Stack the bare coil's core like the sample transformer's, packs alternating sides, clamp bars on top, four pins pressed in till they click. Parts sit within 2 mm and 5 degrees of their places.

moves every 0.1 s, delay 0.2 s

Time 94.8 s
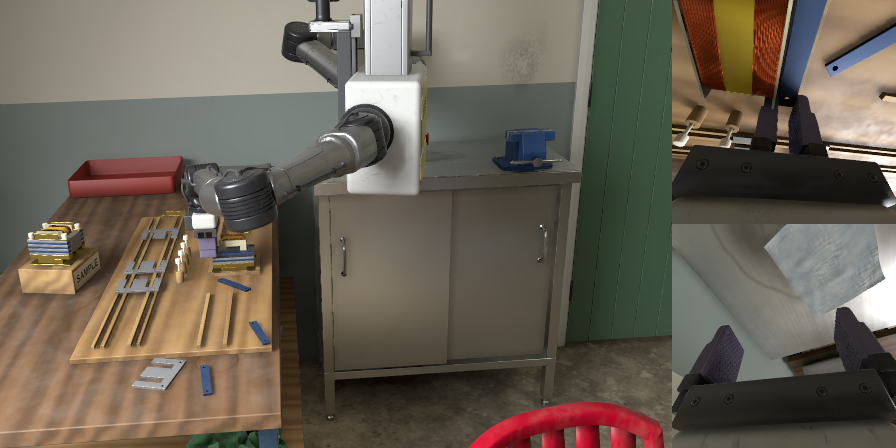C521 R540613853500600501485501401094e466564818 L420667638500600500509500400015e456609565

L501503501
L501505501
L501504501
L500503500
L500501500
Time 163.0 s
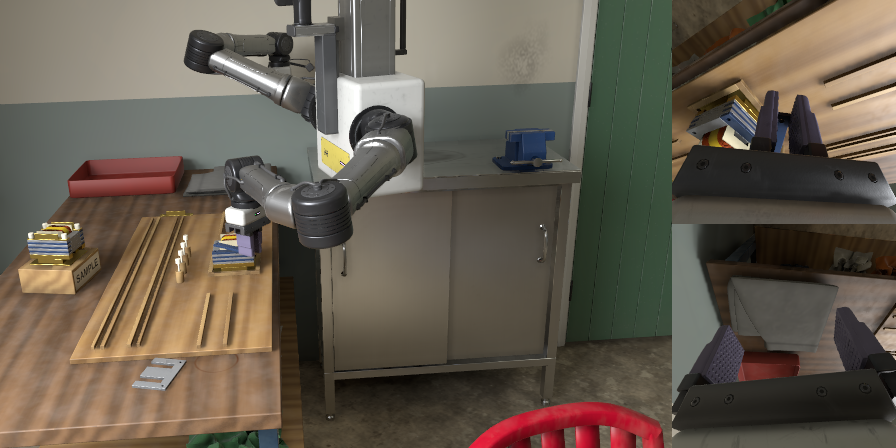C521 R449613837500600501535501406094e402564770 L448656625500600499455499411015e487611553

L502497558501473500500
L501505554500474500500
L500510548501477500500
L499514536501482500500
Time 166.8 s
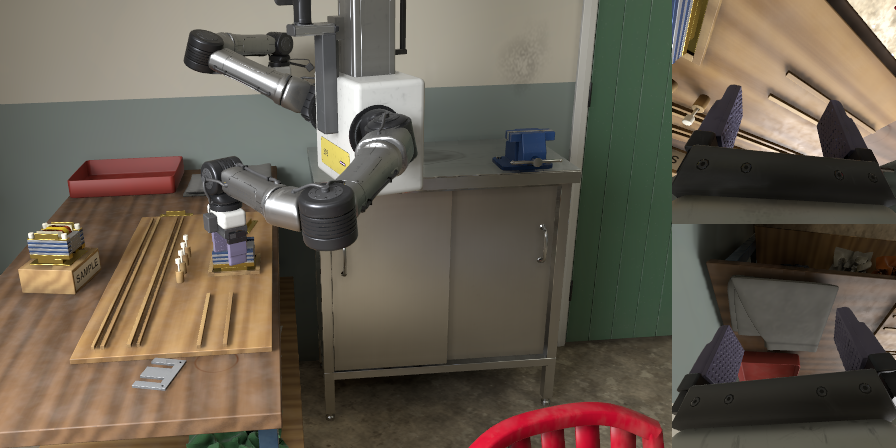C521 R449613837500600501535501406094e402564770 L437657607501600501553500415078e494612550

L483508444500485501500
L483509446500486501500
L484509448500486500500
L484509449499485500500
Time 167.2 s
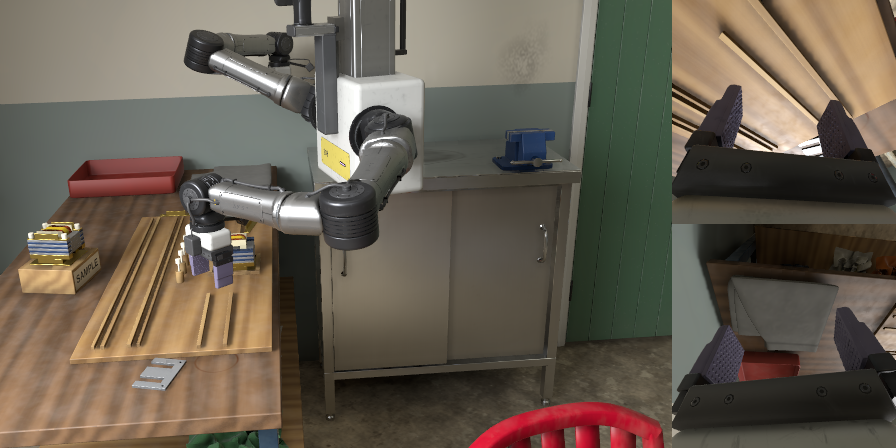C521 R449613837500600501535501406094e402564770 L431660584500600501570501428078e503611547

L484509448499485500500
L484510447499486500500
L483511446500486501500e492499502
L483510447500485501500
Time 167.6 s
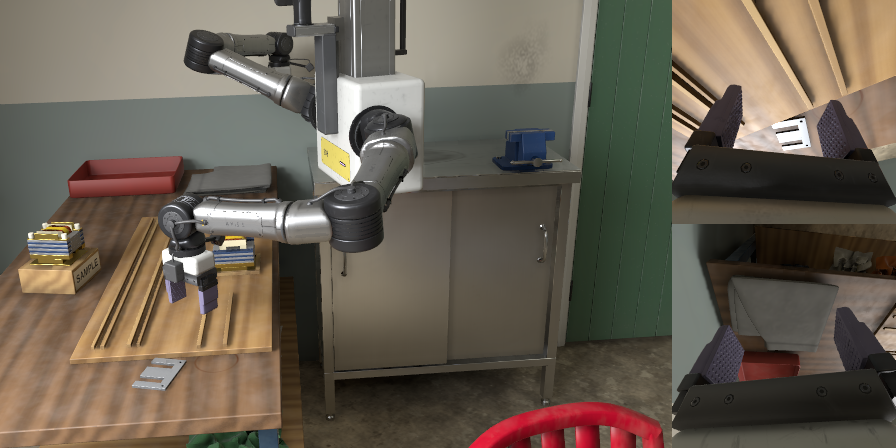C521 R449613837500600501535501406094e402564770 L425664559501600501584500446078e505612547

L483509447499485500500
L483510448499485500500
L484511450499485500500
L486511455499487501500
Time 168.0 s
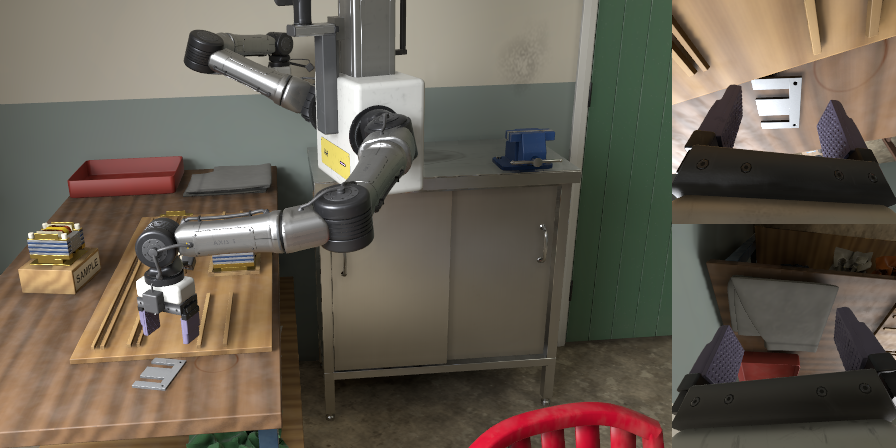C521 R449613837500600501535501406094e402564770 L418668537501600501594500465078e499613549

L487511461499489501500
L490510472499492500500
L493508482
L496505492
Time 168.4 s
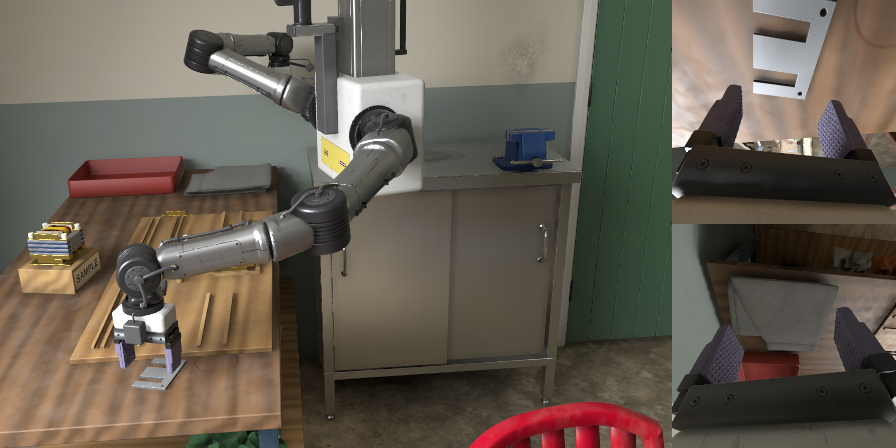C521 R449613837500600501535501406094e402564770 L414672520500600501598500481078e488615553

hold
hold
hold
L499500500
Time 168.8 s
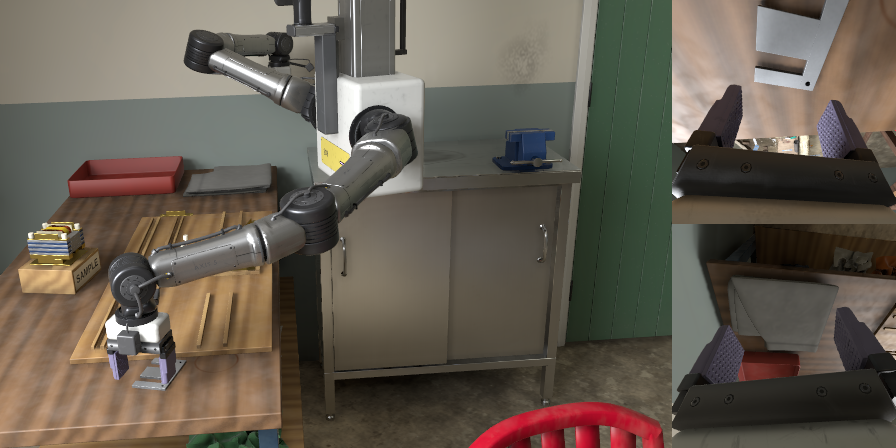C521 R449613837500600501535501406094e402564770 L413674518500600500598500482078e485616555

hold
L499504501
L499509501
L500514501
L500516501
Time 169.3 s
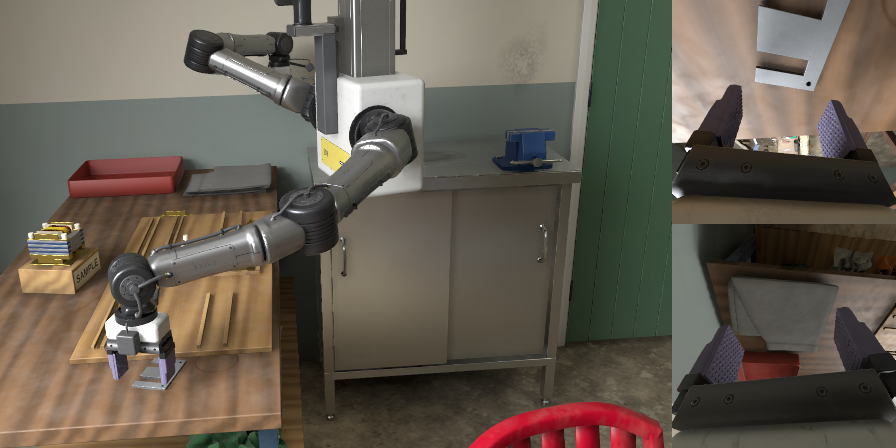C521 R449613837500600501535501406094e402564770 L413674518500600500598500482078e485616555

L500514501
L499511500
L499506500
hold
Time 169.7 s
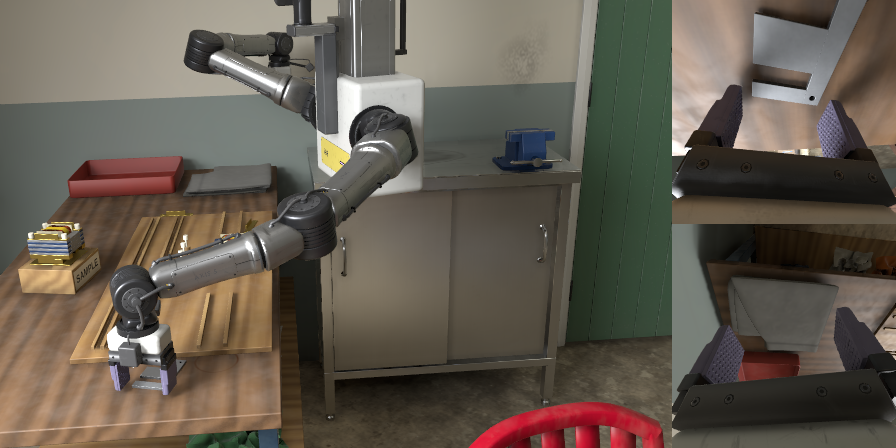C521 R449613837500600501535501406094e402564770 L413680519500600500598500482078e484619556

hold
L501501501
L501502501
hold
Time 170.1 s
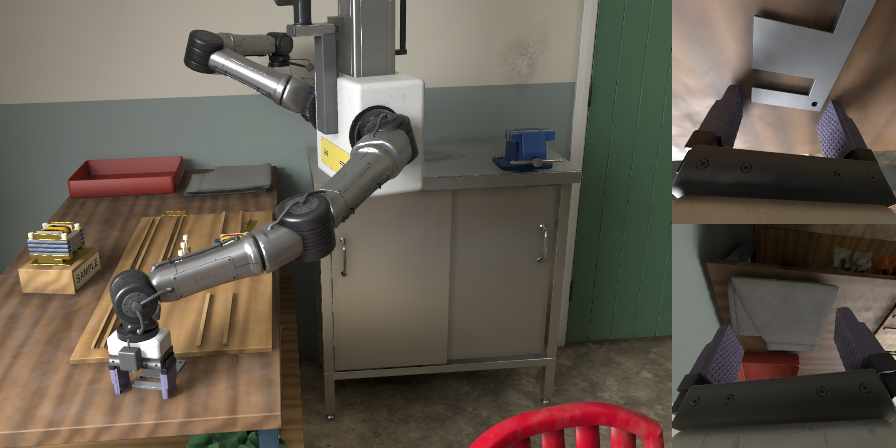C521 R449613837500600501535501406094e402564770 L413681519500600500598500482078e484620557

hold
L501502501500501500500
L501502501500502500500
L501502500500502500500
L501502500
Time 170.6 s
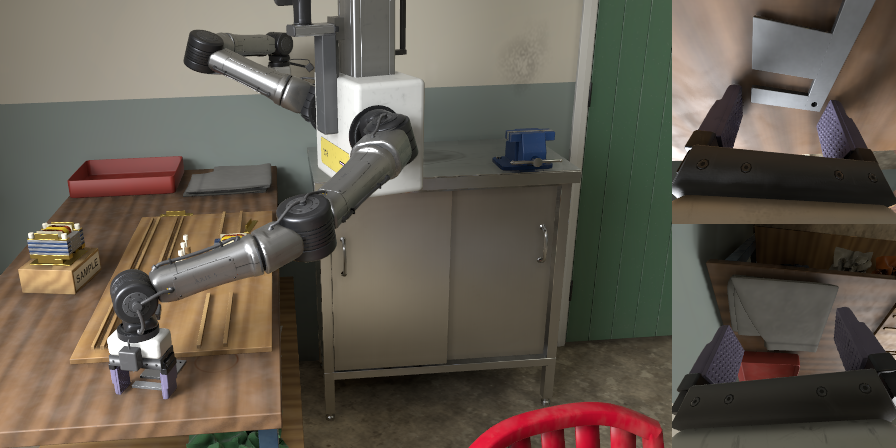C521 R449613837500600501535501406094e402564770 L413681519500600500598500481077e484620556

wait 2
L501502500500500500460
L501502500500500500460
L501502500500500500460
L500502500500500500460
